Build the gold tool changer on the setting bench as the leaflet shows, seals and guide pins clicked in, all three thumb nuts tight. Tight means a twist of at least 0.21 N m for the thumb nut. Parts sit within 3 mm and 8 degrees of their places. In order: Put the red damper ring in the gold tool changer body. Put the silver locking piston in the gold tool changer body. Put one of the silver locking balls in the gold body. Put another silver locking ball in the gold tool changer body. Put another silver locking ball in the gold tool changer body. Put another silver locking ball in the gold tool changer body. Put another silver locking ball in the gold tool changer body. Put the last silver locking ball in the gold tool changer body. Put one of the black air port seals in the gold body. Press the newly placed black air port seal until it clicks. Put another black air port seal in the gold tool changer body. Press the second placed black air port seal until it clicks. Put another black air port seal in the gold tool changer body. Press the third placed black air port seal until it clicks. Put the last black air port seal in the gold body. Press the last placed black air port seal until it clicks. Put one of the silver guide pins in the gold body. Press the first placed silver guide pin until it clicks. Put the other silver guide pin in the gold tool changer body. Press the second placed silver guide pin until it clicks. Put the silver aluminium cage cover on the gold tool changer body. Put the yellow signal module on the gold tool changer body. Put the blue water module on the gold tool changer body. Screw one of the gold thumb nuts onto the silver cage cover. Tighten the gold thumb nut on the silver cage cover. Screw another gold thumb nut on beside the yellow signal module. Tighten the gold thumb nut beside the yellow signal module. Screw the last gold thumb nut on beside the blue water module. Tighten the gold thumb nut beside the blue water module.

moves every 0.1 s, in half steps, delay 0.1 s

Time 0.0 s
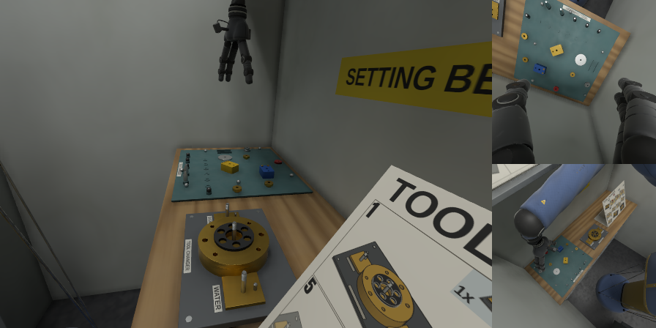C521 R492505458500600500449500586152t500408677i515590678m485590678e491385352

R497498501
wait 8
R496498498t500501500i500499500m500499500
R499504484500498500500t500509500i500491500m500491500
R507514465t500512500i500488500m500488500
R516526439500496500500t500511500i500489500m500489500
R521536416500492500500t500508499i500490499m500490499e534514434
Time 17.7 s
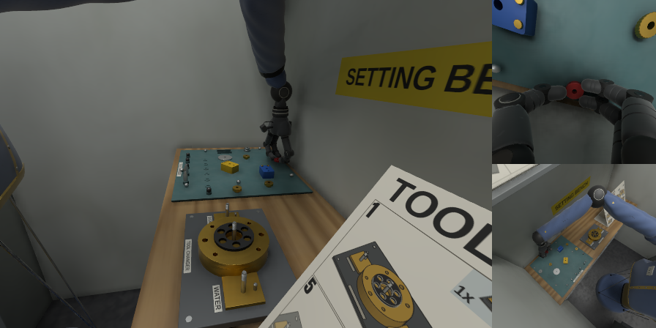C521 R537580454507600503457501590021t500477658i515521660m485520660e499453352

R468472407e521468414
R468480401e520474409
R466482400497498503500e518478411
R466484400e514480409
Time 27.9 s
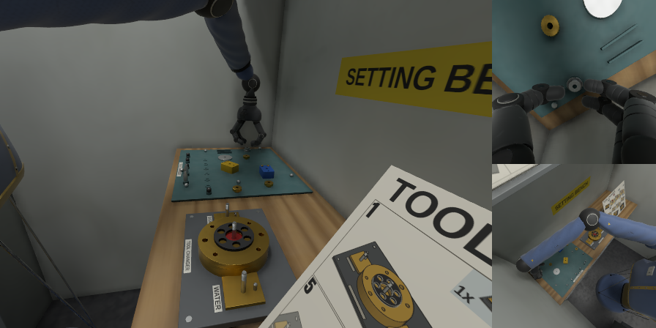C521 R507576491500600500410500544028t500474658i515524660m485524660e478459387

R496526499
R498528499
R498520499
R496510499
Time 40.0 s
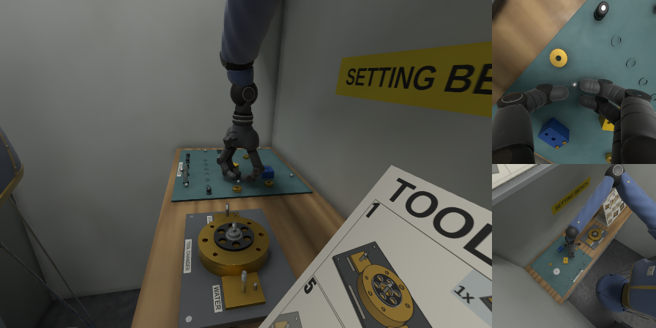C521 R500581407500600500417500556017t500479659i515519660m485519660e509447310

R497514501
R497506501
hold
Ri500501501
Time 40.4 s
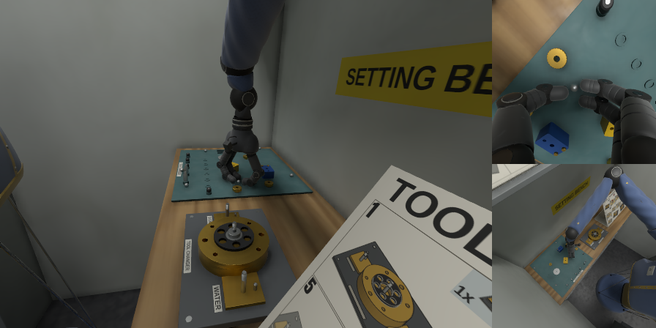C521 R500584407500600500417500556017t500479658i515519660m485519660e510449310

Rt500505501i500496501m500496501
hold
Rt500504500i500495500m500495500
Rt500503500i500495500m500495500
Rt500503500i500495500m500495500
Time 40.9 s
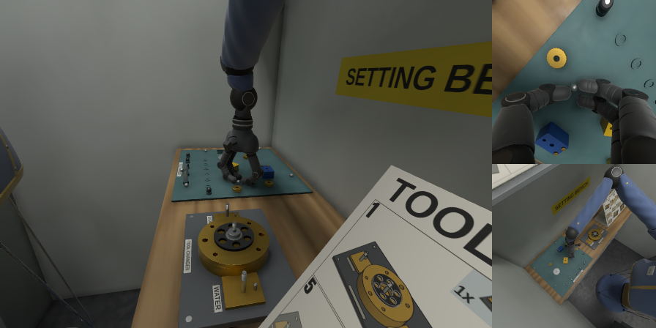C521 R500584407500600500417500556009t500484658i515515660m485515660e510449310

Rt500498500i500501500m500496500
Rm500495500
Rm500495500
Rt500502500i500498500m500501500
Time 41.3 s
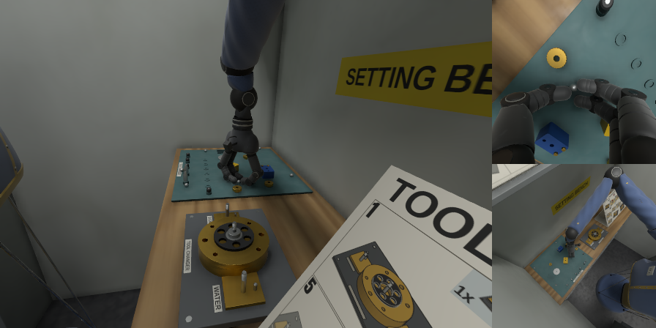C521 R500584407500600500417500556006t500484658i515514659m485510659e510449310

Rm500502500
hold
Rm500501500
hold
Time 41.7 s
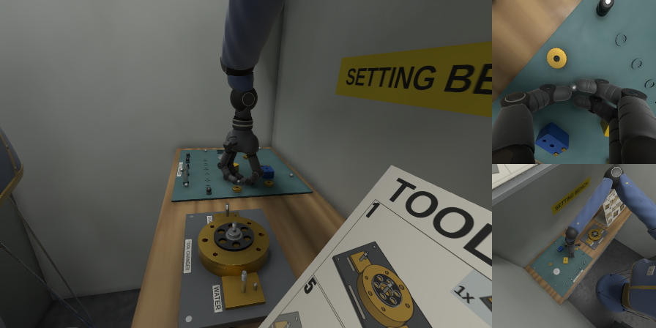C521 R500584407500600500417500556004t500485658i515514659m485510659e510449310

hold
R496490499
R498478495
R500464472501506498500
R501456445500514500500i500497499e495474438
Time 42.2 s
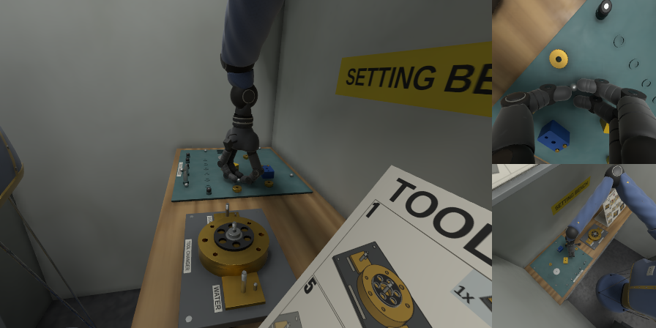C521 R500581406500600500417500557005t500485658i515514660m485510659e510448309

R501460422500518500500
R502466407500522500500
R504472401500524500500
R505476400497524501500e491498397
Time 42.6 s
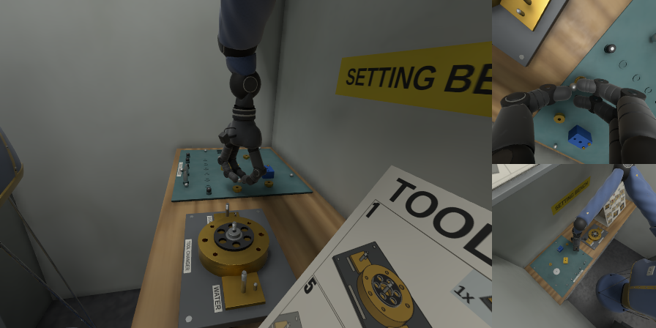C521 R501573388501600501427500568004t500485658i515513660m485510659e509444291

R503476399497526501500e487500397
R503474399497526501500e482500393
R504476397498524499500e478504392
R505476400498524499500e475512393
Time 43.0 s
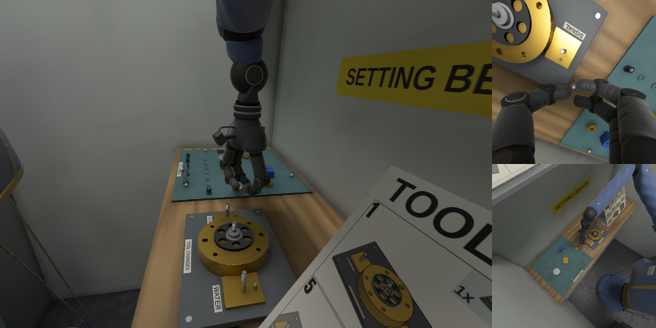C521 R503569366501600501441500581004t500484658i515513660m485510659e506443267

R505478404497524501500e473516399
R503484410497522501500e471516404
R503492422497520501500e474518420
R502498437497516501500e478520437
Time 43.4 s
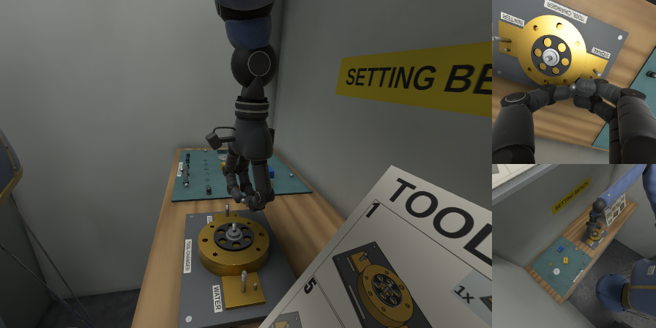C521 R505565345501600501456500590004t500484658i515513660m485510659e500446244

R500506460498510499500
R500512477498506499500
R499510491
R498506499
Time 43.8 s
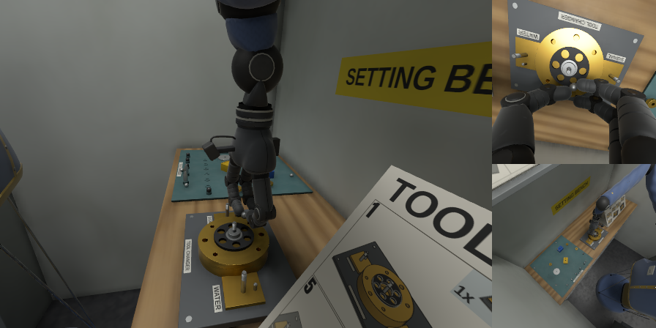C521 R505567337500600500462500593004t500484658i515513660m485510659e497449234

hold
hold
hold
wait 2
R497506501
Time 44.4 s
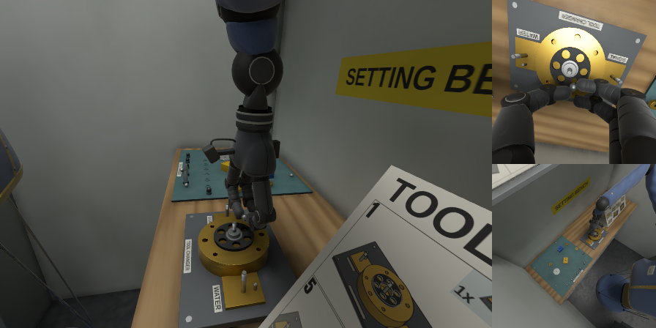C521 R505568336500600500462500593004t500484658i515513660m485510659e497450234

R497514503
R497516501
R497514501i500498499
R497508501i500499500
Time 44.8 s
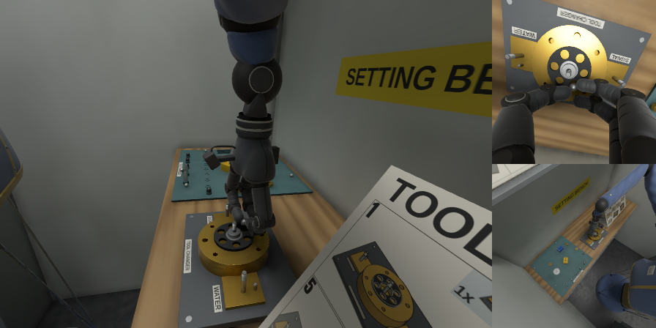C521 R505571337500600500462500593004t500484658i515513660m485510659e498451235

Rt500499500i500501500m500501500
Rt500497500i500502500m500503500
Rt500497500i500503500
Rm500503500
